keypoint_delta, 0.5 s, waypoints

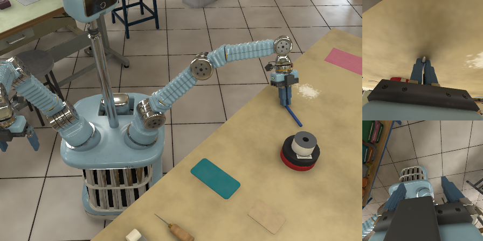R -529 849 666, 0 100 0, -100 0 -4, 94. L 419 903 935, 15 87 -47, 96 0 29, 10. Camera 1782, 0 74 68, 100 0 0

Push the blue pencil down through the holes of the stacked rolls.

R500500500500500500500500500 L481462485502503512521507521
